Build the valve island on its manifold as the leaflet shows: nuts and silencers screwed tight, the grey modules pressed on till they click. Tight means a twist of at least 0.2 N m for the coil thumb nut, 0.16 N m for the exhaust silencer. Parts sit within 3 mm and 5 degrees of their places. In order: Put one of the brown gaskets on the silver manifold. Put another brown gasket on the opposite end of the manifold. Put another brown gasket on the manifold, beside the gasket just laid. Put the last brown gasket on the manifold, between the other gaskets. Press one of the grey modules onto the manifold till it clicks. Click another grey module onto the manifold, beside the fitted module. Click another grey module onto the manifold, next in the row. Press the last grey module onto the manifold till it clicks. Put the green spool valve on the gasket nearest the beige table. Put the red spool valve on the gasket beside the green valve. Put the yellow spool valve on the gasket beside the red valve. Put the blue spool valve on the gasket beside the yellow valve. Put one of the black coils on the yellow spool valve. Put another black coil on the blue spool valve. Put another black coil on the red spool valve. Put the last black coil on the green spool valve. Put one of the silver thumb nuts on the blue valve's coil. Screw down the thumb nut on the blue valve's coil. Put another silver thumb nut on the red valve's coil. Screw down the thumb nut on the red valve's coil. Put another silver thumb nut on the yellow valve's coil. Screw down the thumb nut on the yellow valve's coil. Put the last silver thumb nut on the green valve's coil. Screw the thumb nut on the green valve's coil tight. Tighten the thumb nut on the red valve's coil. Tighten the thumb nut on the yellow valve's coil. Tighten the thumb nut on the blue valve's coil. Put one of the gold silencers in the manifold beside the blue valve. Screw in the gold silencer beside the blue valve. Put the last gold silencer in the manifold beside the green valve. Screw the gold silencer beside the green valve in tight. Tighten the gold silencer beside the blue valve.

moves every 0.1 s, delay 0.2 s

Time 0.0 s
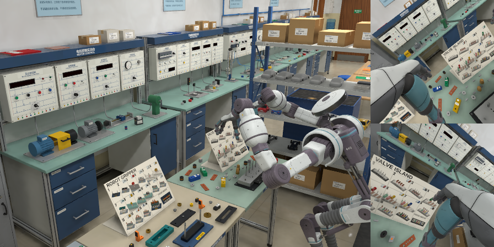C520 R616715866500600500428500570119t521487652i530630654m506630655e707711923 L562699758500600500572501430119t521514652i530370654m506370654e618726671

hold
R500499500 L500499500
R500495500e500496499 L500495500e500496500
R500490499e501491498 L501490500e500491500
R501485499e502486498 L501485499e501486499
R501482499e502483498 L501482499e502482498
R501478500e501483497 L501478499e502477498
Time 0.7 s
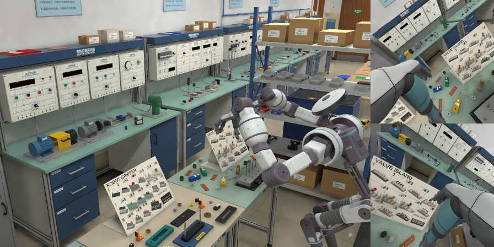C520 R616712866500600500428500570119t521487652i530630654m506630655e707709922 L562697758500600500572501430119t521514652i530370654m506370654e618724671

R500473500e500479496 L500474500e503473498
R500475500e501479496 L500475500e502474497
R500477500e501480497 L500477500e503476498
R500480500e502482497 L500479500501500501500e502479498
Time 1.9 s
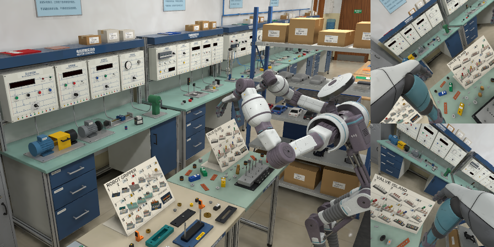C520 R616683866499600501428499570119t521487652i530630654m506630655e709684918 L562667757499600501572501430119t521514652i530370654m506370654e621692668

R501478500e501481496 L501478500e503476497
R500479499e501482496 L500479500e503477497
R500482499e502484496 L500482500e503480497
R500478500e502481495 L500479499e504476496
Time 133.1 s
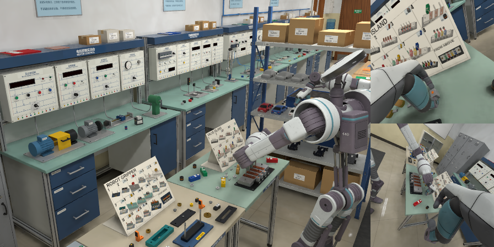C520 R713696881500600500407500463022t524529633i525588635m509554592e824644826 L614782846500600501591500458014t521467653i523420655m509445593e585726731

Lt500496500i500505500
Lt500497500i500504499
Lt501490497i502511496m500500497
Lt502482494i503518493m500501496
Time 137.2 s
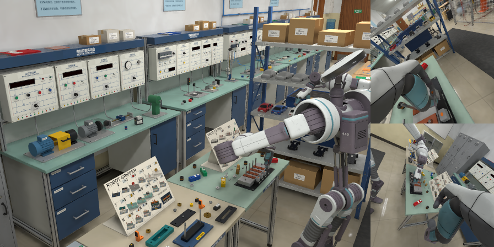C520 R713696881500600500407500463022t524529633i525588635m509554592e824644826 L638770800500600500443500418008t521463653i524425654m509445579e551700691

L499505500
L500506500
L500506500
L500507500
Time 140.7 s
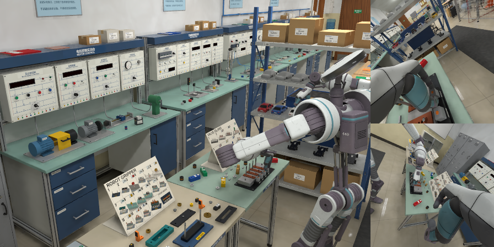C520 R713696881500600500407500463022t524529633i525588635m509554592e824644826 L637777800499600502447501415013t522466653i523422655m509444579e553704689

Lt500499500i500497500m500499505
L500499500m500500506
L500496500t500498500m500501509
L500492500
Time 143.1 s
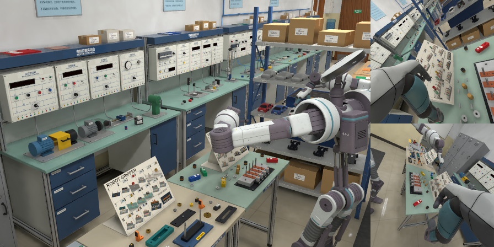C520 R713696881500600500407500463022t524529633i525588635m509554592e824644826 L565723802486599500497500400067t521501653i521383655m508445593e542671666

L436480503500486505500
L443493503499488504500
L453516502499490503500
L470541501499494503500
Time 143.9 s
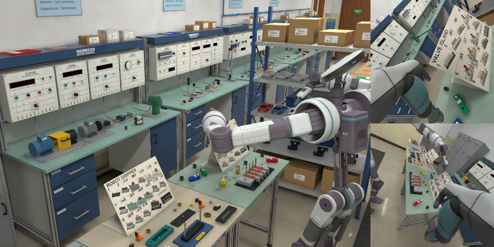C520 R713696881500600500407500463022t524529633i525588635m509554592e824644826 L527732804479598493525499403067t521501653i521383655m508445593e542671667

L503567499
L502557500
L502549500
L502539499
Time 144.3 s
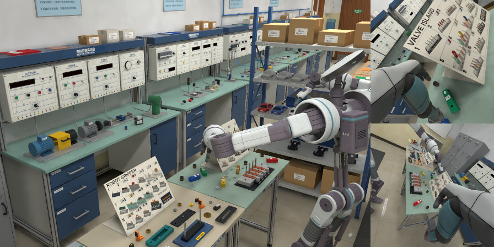C520 R713696881500600500407500463022t524529633i525588635m509554592e824644826 L527759804479598494525499403067t521501653i521383655m508445593e543680669

L502528499e503509504
L502517499
L501507500
hold
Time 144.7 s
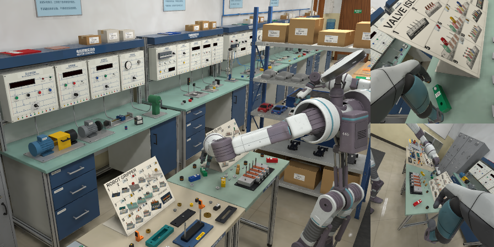C520 R713695881500600500407500463022t524529633i525588635m509554592e824644826 L527774804479598494525500403067t521501653i521383655m508445593e545686671

hold
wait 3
L498505499500499500500
L496510498500498500500
L497514497
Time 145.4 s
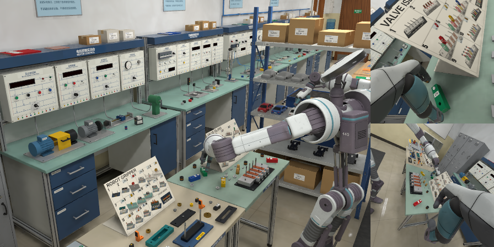C520 R713696881500600500407500463022t524529633i525588635m509554592e824644826 L527775804479598494525500403067t521501653i521383655m508445593e546687671

L498514498
L500513500
L500509501
L500505500
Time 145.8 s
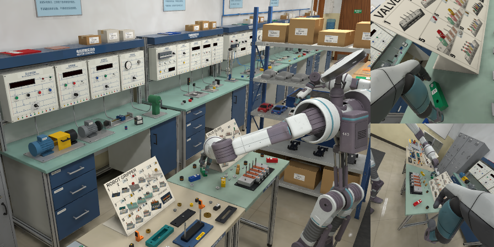C520 R713696881500600500407500463022t524529633i525588635m509554592e824644826 L526779803479598494527500404067t521501653i521383655m508445593e546689672

hold
hold
Lt500498500i500502500
Lt500494500i500505500
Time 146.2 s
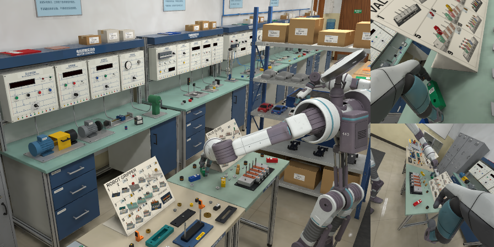C520 R713696881500600500407500463022t524529633i525588635m509554592e824644826 L526782803479598494527500404066t521501653i521383655m508445593e547690672

hold
Lt500495500i500505500
Lt500495500i500505500
Lt500495500i500505500
Lt499500500i500505500
Lt500496500
Lt501487500i501512500m500500497
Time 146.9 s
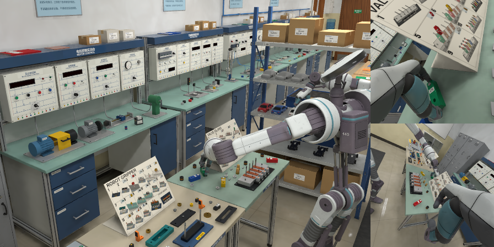C520 R713696881500600500407500463022t524529633i525588635m509554592e824644826 L526782803479598494527500404055t521494653i521392655m508445593e547690672

Lt501477499i502520499m500501496
Lt501475499i502524499
Lt501473498i502526498m500500496
Lm501500496
Lm501500496
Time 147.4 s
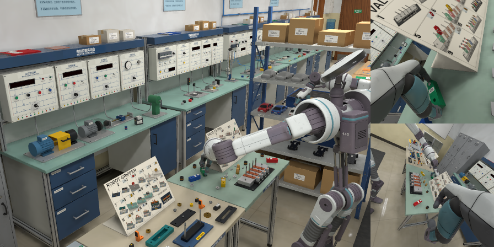C520 R713696881500600500407500463022t524529633i525588635m509554592e824644826 L526782803479598494527500404051t521491653i521393655m508446589e547690672

Lm500500496
L501498500500501500500
L504487499500505500500m500500496
L508473497500510500500
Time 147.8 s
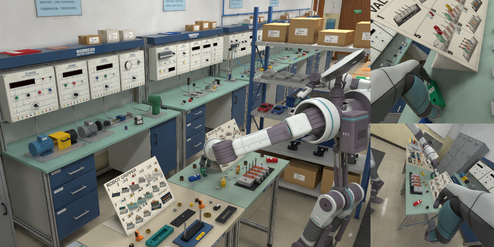C520 R713696881500600500407500463022t524529633i525588635m509554592e824644826 L526782803479598494527500404051t521491653i521393655m509446583e547690672

L513458495501517500500m500499497
L518451492500522499500
L525452490500525499500
L531459489500527499500
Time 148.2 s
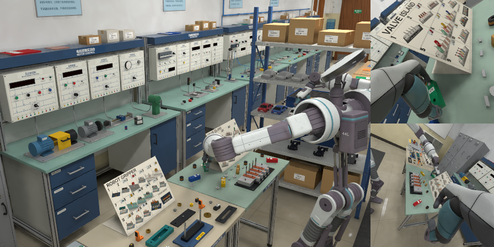C520 R713696881500600500407500463022t524529633i525588635m509554592e824644826 L530770801477597498509500400052t521491653i521393655m509445580e545684668

L536469486500528499500e497477483
L540476485500528498500
L544484484499528498500
L547491483499528499500
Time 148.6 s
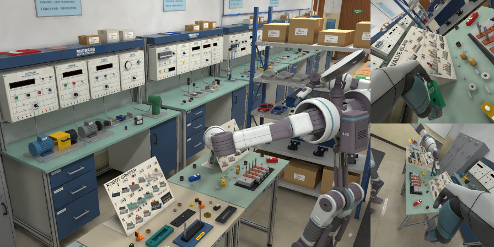C520 R713696881500600500407500463022t524529633i525588635m509554592e824644826 L543754796478597507470500404052t521491653i521393655m509445579e543674660

L548496483499528499500
L549498482499528498500
L550499482499528498500
L550499482499528499500
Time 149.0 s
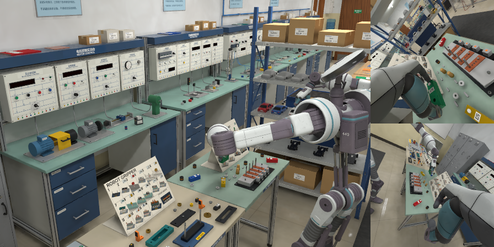C520 R713696881500600500407500463022t524529633i525588635m509554592e824644826 L563751790482597515435500424052t521491653i521393655m509445579e543671655

L550499482499529499500e499502507
L550498482499529499500
L549498483499528498500
L546500484499528498500
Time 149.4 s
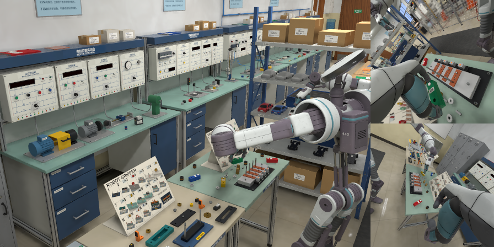C520 R713696881500600500407500463022t524529633i525588635m509554592e824644826 L584751782489597520410499456052t521491653i521393655m509445579e543672656

L533501488499528499500
L521502493499529500500
L509503497499528499500e499508528
L504504499499528499500e499507530
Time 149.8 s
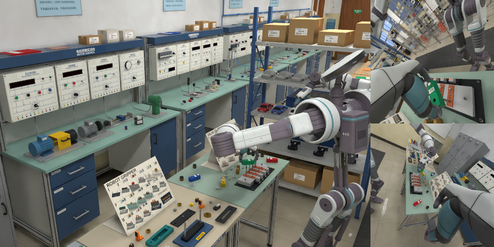C520 R713696881500600500407500463022t524529633i525588635m509554592e824644826 L600750777498597523400500494052t521491653i521393655m509445579e543675661

L500504501499527500500e500507529
L500503501499525500500e501507529
L499502501499522500500
L499503500499518500500
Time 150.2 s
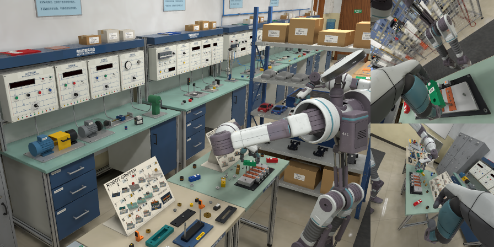C520 R713695881500600500407500463022t524529633i525588635m509554592e824644826 L602752776509597522407500537052t521491653i521393655m509445579e543678674

L500502500499514501500
L500501500499510501500
hold
L500500500500502500500
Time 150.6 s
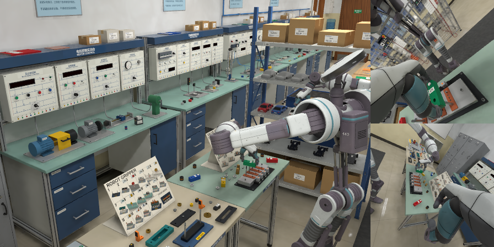C520 R713696881500600500407500463022t524529633i525588635m509554592e824644826 L602753776512597519416500555052t521491653i521393655m509445579e543680680

hold
hold
hold
hold
hold
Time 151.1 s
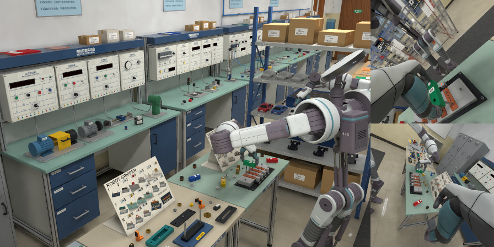C520 R713696881500600500407500463022t524529633i525588635m509554592e824644826 L602753776513597518418500557052t521491653i521393655m509445579e543680682

Lt500474498i503526498m500499499
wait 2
L501500500
L501502499500500501500
L501504499
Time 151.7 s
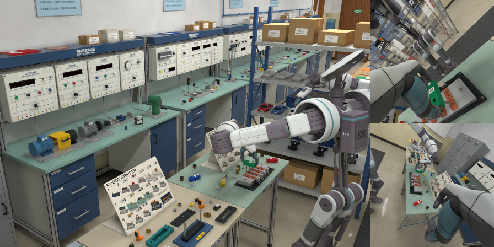C520 R713696881500600500407500463022t524529633i525588635m509554592e824644826 L602753776513597518418500557052t521491653i521393655m509444578e544680682

L501505499
L500504500
L500503500
L500502500
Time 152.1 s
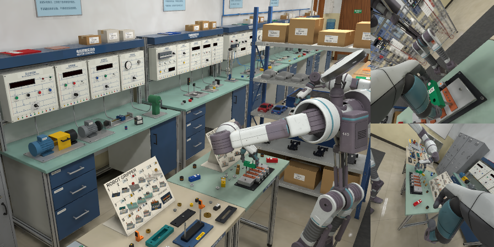C520 R713696881500600500407500463022t524529633i525588635m509554592e824644826 L602755776512598518418499557052t520491653i521393655m509444578e544681682

L500502500
L500502500
L500502500
L500503500
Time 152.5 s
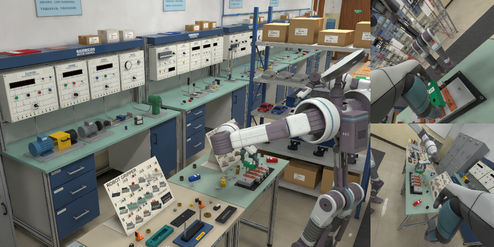C520 R713696881500600500407500463022t524529633i525588635m509554592e824644826 L602756776512598518418499557052t520491653i521393655m509444578e544682682

L500504500
L500505500
L500505500
L500506499
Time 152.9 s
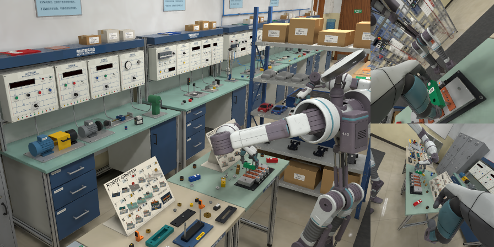C520 R713696881500600500407500463022t524529633i525588635m509554592e824644826 L602758776512598518418499557052t520491653i521393655m509444578e544682682

L500506499
L500505500t502474498
L500505500
L500505500
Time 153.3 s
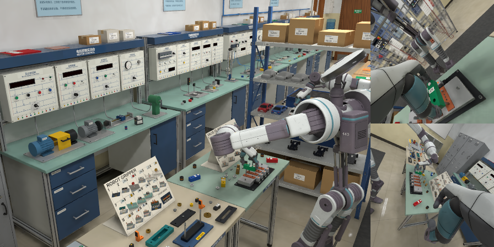C520 R713696881500600500407500463022t524529633i525588635m509554592e824644826 L602760776512598518418500557052t520491653i521393655m509444578e544683682

L500506500
L500505500e499499503
L500505500
L500505500
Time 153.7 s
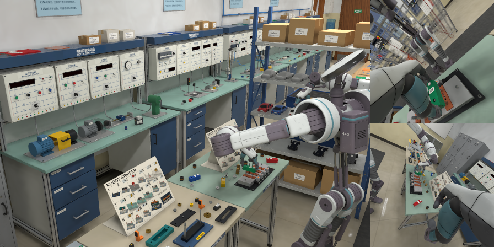C520 R713696881500600500407500463022t524529633i525588635m509554592e824644826 L602763776512598518418499557052t521491653i521393655m509444578e545684682

L500505500
L500506499
L500506500
L500506500
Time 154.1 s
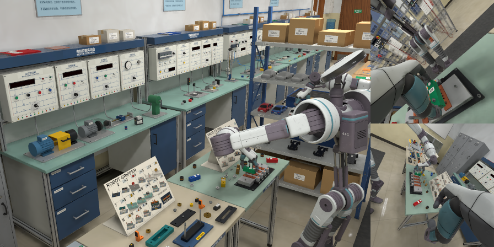C520 R713696881500600500407500463022t524529633i525588635m509554592e824644826 L602765776512598518418499557052t521491653i521393655m509444578e544684683

L500505500
L501505500
L501505500
L500505500
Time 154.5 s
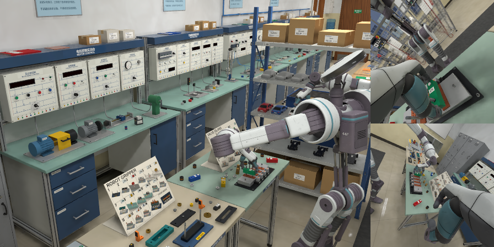C520 R713696881500600500407500463022t524529633i525588635m509554592e824644826 L602768776512598518418499557052t521491653i521393655m509444578e545686683

L500504500
L500504500
L500504499
L500503499
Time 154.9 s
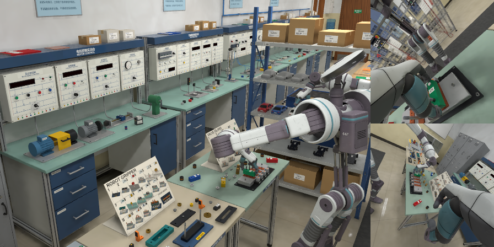C520 R713696881500600500407500463022t524529633i525588635m509554592e824644826 L602770776512598518418499557052t521491653i521393655m509444578e545687683

L500503500t503474498i502525498
L500503500
L500503500
L500502500
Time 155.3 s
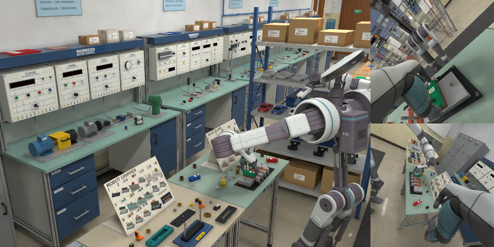C520 R713696881500600500407500463022t524529633i525588635m509554592e824644826 L602771776512598518418499557052t522491653i521393655m509444578e545687683

L500502500
hold
L500501500
L500501500
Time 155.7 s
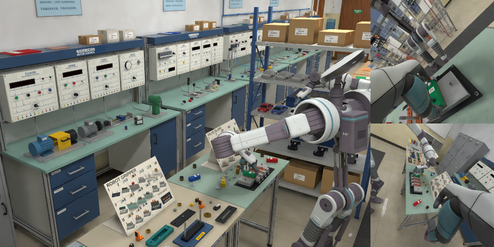C520 R713696881500600500407500463022t524529633i525588635m509554592e824644826 L602772776512598518418499557052t522491653i521393655m509444578e546688684

L500502500
hold
L500500500
hold
L500500500
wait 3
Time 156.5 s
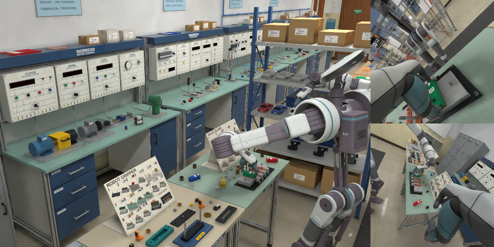C520 R713696881500600500407500463022t524529633i525588635m509554592e824644826 L602773776512598518418499557052t522491653i521393654m509444578e546688683

L500499500t500474498
L500498500t500480499i502519499
Lt500493500i501506500
Lt501500500i500499500
Lt500501500
Lt500501500
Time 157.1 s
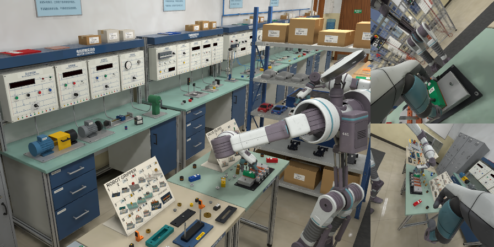C520 R713696881500600500407500463022t524529633i525588635m509554592e824644826 L602772776512598518418499557053t522492653i521393654m509444578e546688683

Li500499500
Lt500502500i500497500
Lt500505500i500495500m500501504
Li500497500m500502509
Lt499502500m500502509
